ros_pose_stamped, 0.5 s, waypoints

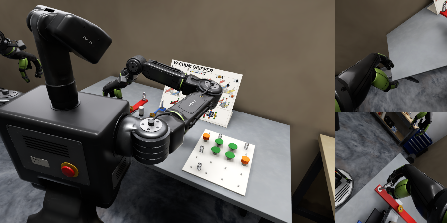R 351 56 182, 0 0 -100, -5 100 0, 9, tips 14 35 124, 23 60 125, 6 58 125, -10 43 56, -22 42 51. L 328 422 265, 0 0 -100, -100 0 0, 42, tips 15 -19 124, 23 -76 125, 6 -76 125, -10 -40 66, -21 -39 59. Base. Camera -358 -343 660, 83 18 -53, 25 -97 6
right_pose: {position: {x: 0.3513, y: 0.0557, z: 0.1818}, orientation: {x: 0.025, y: -1.000, z: -0.001, w: 0.002}}
right_gripper: {position: 0.0092}
right_thumb: {thumb_x: 0.0140, thumb_y: 0.0350, thumb_z: 0.1238}
right_index: {index_x: 0.0233, index_y: 0.0602, index_z: 0.1252}
right_middle: {middle_x: 0.0058, middle_y: 0.0581, middle_z: 0.1253}
right_ring: {ring_x: -0.0104, ring_y: 0.0431, ring_z: 0.0557}
right_little: {little_x: -0.0218, little_y: 0.0418, little_z: 0.0509}
left_pose: {position: {x: 0.3284, y: 0.4218, z: 0.2648}, orientation: {x: 0.708, y: -0.706, z: 0.000, w: 0.000}}
left_gripper: {position: 0.0422}
left_thumb: {thumb_x: 0.0151, thumb_y: -0.0186, thumb_z: 0.1244}
left_index: {index_x: 0.0233, index_y: -0.0758, index_z: 0.1253}
left_middle: {middle_x: 0.0061, middle_y: -0.0757, middle_z: 0.1252}
left_ring: {ring_x: -0.0098, ring_y: -0.0402, ring_z: 0.0657}
left_little: {little_x: -0.0211, little_y: -0.0387, little_z: 0.0593}
base: {forward: 0.0000, left: 0.0000, turn_left: 0.000}

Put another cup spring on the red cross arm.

right_pose: {position: {x: 0.3512, y: 0.0557, z: 0.1706}, orientation: {x: 0.025, y: -1.000, z: -0.001, w: 0.001}}
right_gripper: {position: 0.0000}
right_thumb: {thumb_x: 0.0159, thumb_y: 0.0420, thumb_z: 0.1217}
right_index: {index_x: 0.0224, index_y: 0.0547, index_z: 0.1234}
right_middle: {middle_x: 0.0058, middle_y: 0.0552, middle_z: 0.1235}
right_ring: {ring_x: -0.0106, ring_y: 0.0435, ring_z: 0.0555}
right_little: {little_x: -0.0214, little_y: 0.0417, little_z: 0.0508}
left_pose: {position: {x: 0.3284, y: 0.4220, z: 0.2648}, orientation: {x: 0.708, y: -0.706, z: 0.000, w: 0.000}}
left_gripper: {position: 0.0426}
left_thumb: {thumb_x: 0.0150, thumb_y: -0.0187, thumb_z: 0.1244}
left_ring: {ring_x: -0.0099, ring_y: -0.0402, ring_z: 0.0659}
left_little: {little_x: -0.0216, little_y: -0.0387, little_z: 0.0593}
